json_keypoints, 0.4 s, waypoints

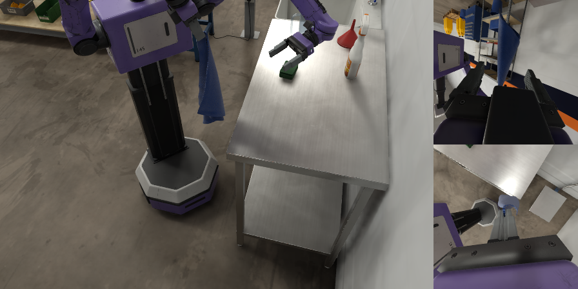R 468 50 1378, 4 34 -94, 100 -9 1, 3. L 470 362 1162, -3 -95 -31, 100 -4 0, 85. Camera 1306 -314 1951, -58 27 -77, 48 88 -5
{"right": {"points": [463.6, 8.9, 1491.2, 456.7, 50.8, 1378.4, 479.3, 48.8, 1378.6]}, "left": {"points": [473.7, 475.8, 1199.7, 522.2, 359.9, 1162.2, 417.0, 363.7, 1162.2]}}

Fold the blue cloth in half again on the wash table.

{"right": {"points": [463.3, 8.8, 1491.4, 458.0, 50.6, 1378.6, 478.0, 48.9, 1378.8]}, "left": {"points": [473.6, 475.8, 1199.7, 522.2, 360.0, 1162.2, 417.0, 363.7, 1162.2]}}
